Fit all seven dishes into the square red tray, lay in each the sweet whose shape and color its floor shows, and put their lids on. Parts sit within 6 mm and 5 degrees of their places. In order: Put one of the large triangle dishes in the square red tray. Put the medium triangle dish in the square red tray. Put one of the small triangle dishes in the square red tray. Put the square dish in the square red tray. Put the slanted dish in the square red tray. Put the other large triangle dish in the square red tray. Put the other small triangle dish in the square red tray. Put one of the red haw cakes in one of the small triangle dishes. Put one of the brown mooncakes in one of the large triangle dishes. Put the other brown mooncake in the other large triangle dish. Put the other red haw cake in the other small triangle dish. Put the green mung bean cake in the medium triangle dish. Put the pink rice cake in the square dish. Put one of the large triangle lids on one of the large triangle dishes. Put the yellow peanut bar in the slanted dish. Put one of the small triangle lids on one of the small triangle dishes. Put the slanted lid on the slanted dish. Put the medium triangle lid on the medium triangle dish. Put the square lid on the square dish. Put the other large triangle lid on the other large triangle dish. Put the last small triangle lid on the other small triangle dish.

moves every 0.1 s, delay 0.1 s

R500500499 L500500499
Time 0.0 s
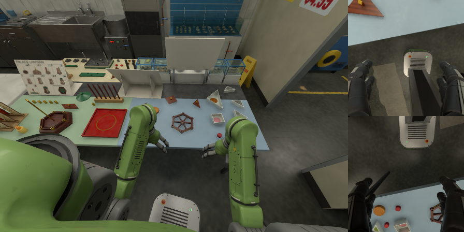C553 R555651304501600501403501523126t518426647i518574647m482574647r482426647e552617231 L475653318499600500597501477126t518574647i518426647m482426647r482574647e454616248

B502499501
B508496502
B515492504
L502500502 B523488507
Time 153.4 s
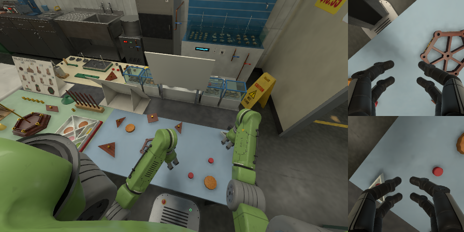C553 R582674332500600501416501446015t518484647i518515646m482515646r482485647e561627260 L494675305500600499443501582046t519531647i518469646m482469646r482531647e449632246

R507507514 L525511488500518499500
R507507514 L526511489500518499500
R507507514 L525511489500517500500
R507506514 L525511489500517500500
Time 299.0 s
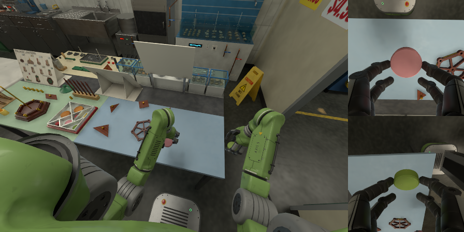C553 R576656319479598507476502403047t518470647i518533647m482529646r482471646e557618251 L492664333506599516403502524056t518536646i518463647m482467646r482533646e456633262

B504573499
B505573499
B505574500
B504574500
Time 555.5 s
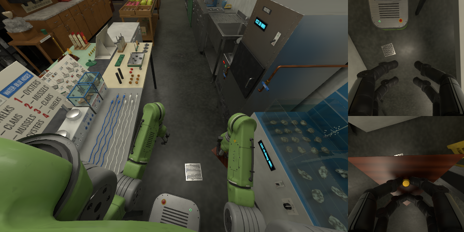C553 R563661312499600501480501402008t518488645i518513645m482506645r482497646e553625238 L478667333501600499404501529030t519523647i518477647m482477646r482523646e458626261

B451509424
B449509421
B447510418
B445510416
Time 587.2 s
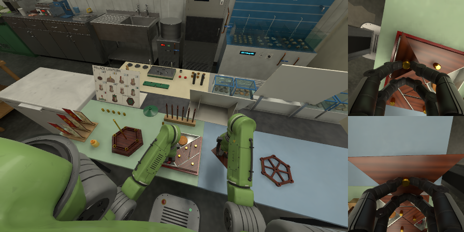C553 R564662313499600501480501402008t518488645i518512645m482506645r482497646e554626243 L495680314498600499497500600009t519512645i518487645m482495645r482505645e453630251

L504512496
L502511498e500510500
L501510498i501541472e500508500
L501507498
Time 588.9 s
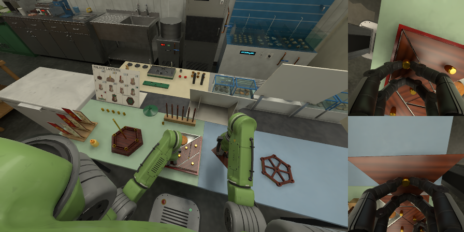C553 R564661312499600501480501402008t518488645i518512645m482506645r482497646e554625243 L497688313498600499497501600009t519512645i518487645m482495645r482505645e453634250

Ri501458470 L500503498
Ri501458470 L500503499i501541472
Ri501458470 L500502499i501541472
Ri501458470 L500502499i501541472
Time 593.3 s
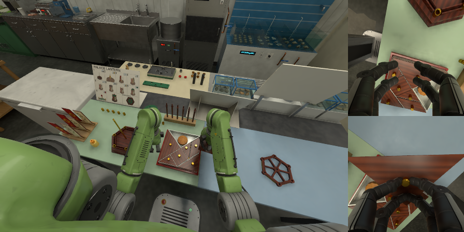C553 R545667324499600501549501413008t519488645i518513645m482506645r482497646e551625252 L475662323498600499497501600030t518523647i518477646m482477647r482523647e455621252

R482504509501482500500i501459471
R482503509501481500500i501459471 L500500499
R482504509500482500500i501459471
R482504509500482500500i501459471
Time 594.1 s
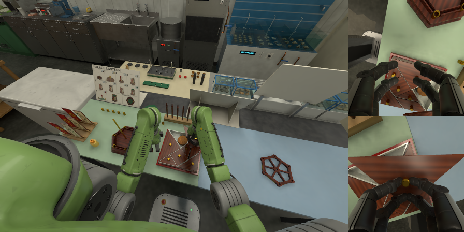C553 R531671332499600500587501450008t519488645i518512645m482506645r482497646e546624260 L474662323498600499497501600030t518523647i518477646m482477647r482523647e456621252

R487502508501482500500i501459471
R489502505501482500500i501459471
R490504504501486500500i501459471
R489504506501490500500i501459471
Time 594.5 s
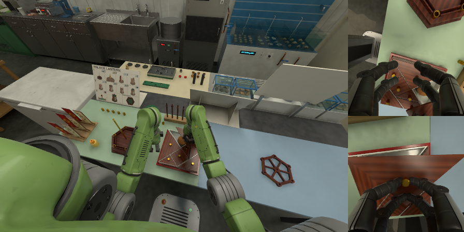C553 R526673336499600501596501473008t519488645i518512645m482506645r482497646e544624263 L474662323498600499497501600030t518523647i518477646m482477647r482523647e456621252

R489506506i501459471
R491507505500498500500i502459471
R492507505i502459471
R492508504i502459471
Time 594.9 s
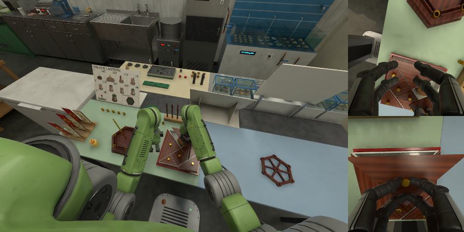C553 R522676339500600500597500478008t519488645i518512645m482506645r482497646e542624266 L474662323498600499497501600030t518523647i518477646m482477647r482523647e456621252

R493509504i502459471
R494509503i502459471
R494509503i502459471
R495510503i502459471
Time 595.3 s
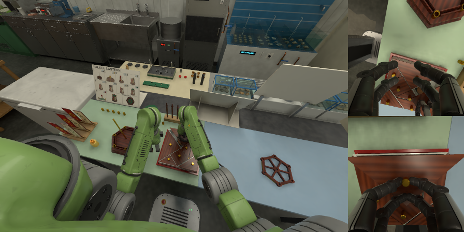C553 R519680340500600500597501478008t519488645i518512645m482506645r482497646e541624268 L474662323498600499497501600030t518523647i518477646m482477647r482523647e456621251

R495509503i502459471
R495508502i502459471
R497505502i502459471
R498503501i502459471
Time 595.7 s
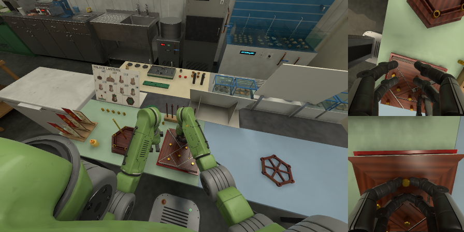C553 R517684342500600500597500478008t519488645i518512645m482506645r482497646e540625270 L474662323498600499497501600030t518523647i518477646m482477647r482523647e456621251

Ri502459471e501492499
Ri502459471
Ri502459471
Ri502459471
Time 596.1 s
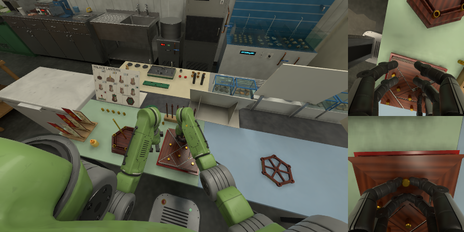C553 R517684342499600501597501478008t519488645i518512645m482506645r482497646e539624270 L474662323498600499497501600030t518523647i518477646m482477647r482523647e456621251

Ri502459471
Ri502459471
Ri502459471 L501500499
R501499499i502459471
Ri502459471
Ri502459471
Ri502459471
Ri502459471 L501499499
Ri502459471
R500501499i502459471
R500502499i502459471
R500503498i502459471
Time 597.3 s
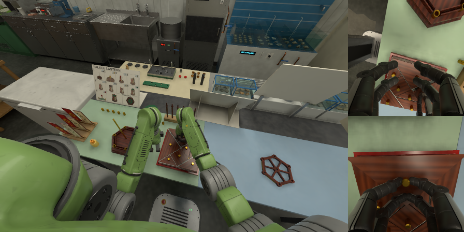C553 R517685342499600501597501478008t519488645i518512645m482506645r482497646e539625270 L475662323498600499497501600030t518523647i518477646m482477647r482523647e456621252

R500503498i502459471
R501504498i502459471
R501503499i502459471
R500502499i502459471
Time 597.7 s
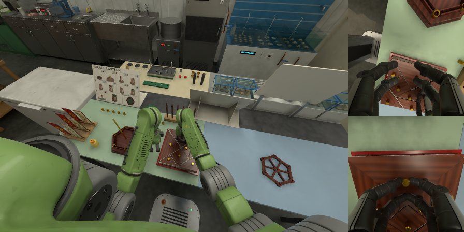C553 R517687342499600500597501478008t519488645i518512645m482506645r482497646e540625270 L475662323498600499497501600030t518523647i518477646m482477647r482523647e456621252

R500502499i502459471
R500503499i502459471
R501502499i502459471
R501501499i502459471
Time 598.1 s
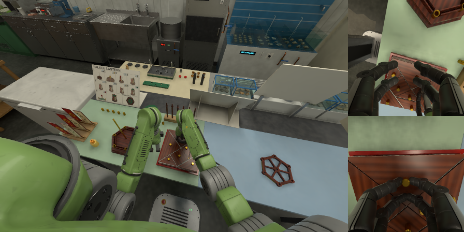C553 R517688342499600500597501478008t519488645i518513645m482506645r482497646e540626270 L475662323498600499497501600030t518523647i518477646m482477647r482523647e456621252

Ri502459471
Ri502459471
Ri502459471
Ri502459471
Ri502459471
R500501499500501500500t500515493i501476488m500477487r500523486
Rt500501500i500499500m500499500r500501500
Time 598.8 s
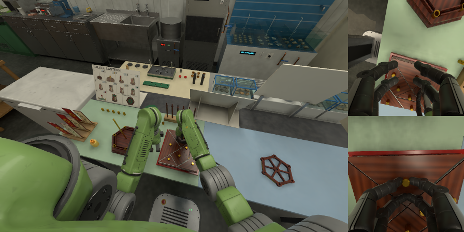C553 R517688342499600501597501478008t518488645i518513645m482506645r482497646e540626270 L475662323498600499497501600030t518523647i518477646m482477647r482523647e456621252

Rt500499500i500501500m500501500r500499500
R501501499t500499500i500501500m500501500r500499500
Rt500498499i500501499m500501499r500498499
Ri500502500m500502500r500498500
Rt500491500i500509500m500512500r500486500
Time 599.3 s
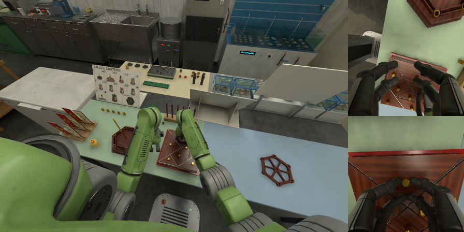C553 R517688342499600501597501477014t518485646i518515645m482509645r482495645e540626270 L475662324498600499497501600030t518523647i518477646m482477647r482523647e456621252

Rt500489501i500510501m500515501r500478501
Rt500492501i500507501m500517501r500476501
Rt500496501m500514501r500480500
Ri500499500m500511501r500486500
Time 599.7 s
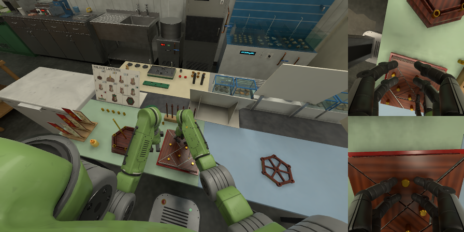C553 R517688342499600501597501477032t518476646i518524646m482520646r482479645e540626270 L475662323498600499497501600030t518523647i518477646m482477647r482523647e456621252

Rt500502499i500497499m500499500r500501500
Rt500511497i500484495m500482496r500520496
Rt500522492i500470487m500466487r500537488
Rt500528486i500462478m500458477r500544478
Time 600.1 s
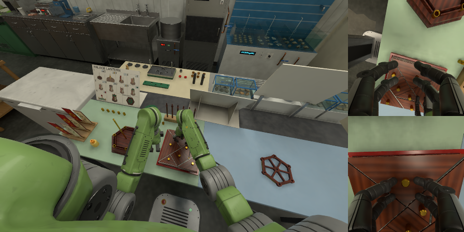C553 R517688342499600500597501477018t518482645i518516644m482518644r482479644e540626270 L475662323498600499497501600030t518523647i518477646m482477647r482523647e456621252

R500499499t500518491i500475487m500476487r500525488
Rt500513495i500482493m500490497r500511497
Rt500506499i500491498m500499502r500502502
Rt500500502i500500502m500507505r500493505
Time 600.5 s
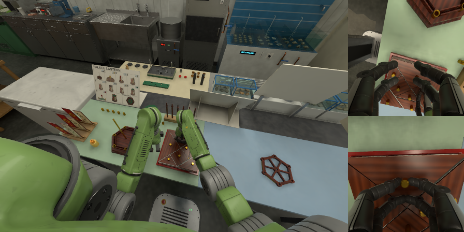C553 R517689342499600500597501477010t518485644i518511643m482505640r482494641e540626270 L475662323498600499497501600030t518523647i518477646m482477647r482523647e456621252

Rt500498501i500503502m500509504r500491504
R500499499i500502501
R500495499t500502500i500498500m500502501r500498501
R501488499i500499501m500500501r500500501
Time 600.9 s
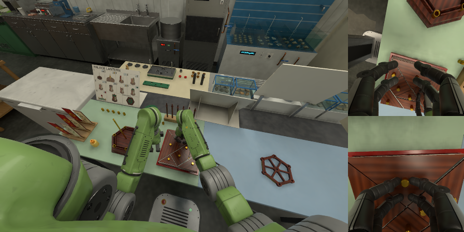C553 R517688342499600501597501477015t518483645i518514645m482513645r482486645e540626270 L475662323498600499497501600030t518523647i518477646m482477647r482523647e456621252

R502479498t500501501m500500501r500499501
R504472497m500501501
R510472493500502500500t500496501i500505501m500506501r500495501
R518476489500505501500t500492501i500510501m500510501r500492501
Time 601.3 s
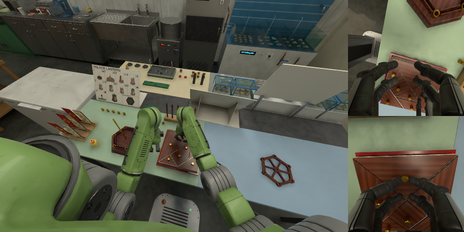C553 R518679342499600501597501477013t518484646i518513646m482513646r482485646e541623268 L475662323498600499497501600030t518523647i518477646m482477647r482523647e456621252

R527482484499508501500
R533486482499510500500i500506500
R536488479499511499500
R537488478499511500500
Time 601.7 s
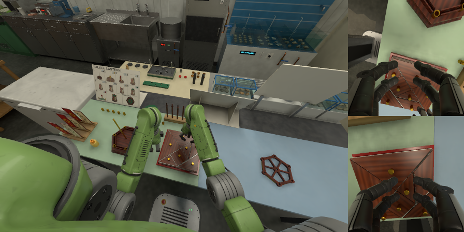C553 R529672335498600501594502465029t518477647i518522647m482522647r482478647e546623260 L475662323498600499497501600030t518523647i518477646m482477647r482523647e456621252

R536487478499511500500
R536487479499511500500
R536487479498511499500
R537488479498511499500 L500500499
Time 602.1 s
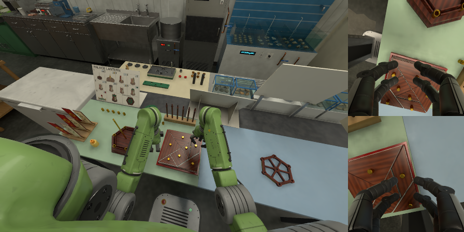C553 R544666327498600501587503451030t518477647i518523647m482523647r482477647e551622252 L475662324498600499497501600030t518523647i518477646m482477647r482523647e456621252

R536488479499511500500
R535488479499511500500
R532488481499510499500
R527490483499509499500
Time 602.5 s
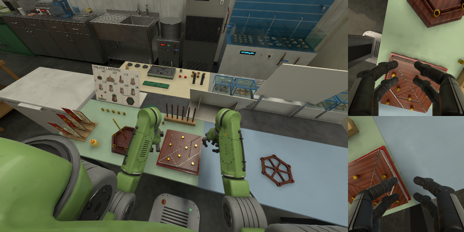C553 R558661318497600501578503438030t518477647i518523647m482523647r482477647e553620245 L475663324498600499497501600030t518523647i518477646m482477647r482523647e455622252

R520493487499506500500
R513496491499504500500
R507498496
R502499498
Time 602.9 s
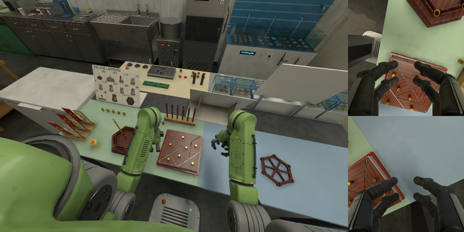C553 R565658314497600501573502432030t518477647i518523647m482523647r482477647e554618243 L475663324498600499497501600030t518523647i518477646m482477647r482523647e455622252

hold
hold
hold
hold
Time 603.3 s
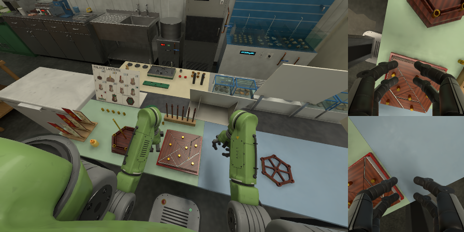C553 R566658314498600500573502432030t518477647i518523647m482523647r482477647e554618243 L475663324498600499497501600030t518523647i518477646m482477647r482523647e456622252

hold
hold
hold
hold
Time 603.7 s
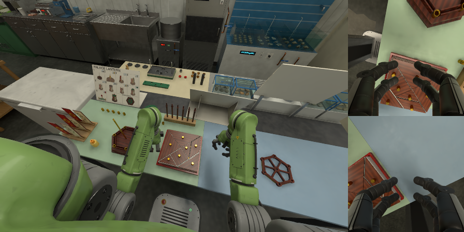C553 R566658314498600500573502432030t518477647i518523647m482523647r482477647e554618243 L475663324498600499497501600030t518523647i518477646m482477647r482523647e455622252

done
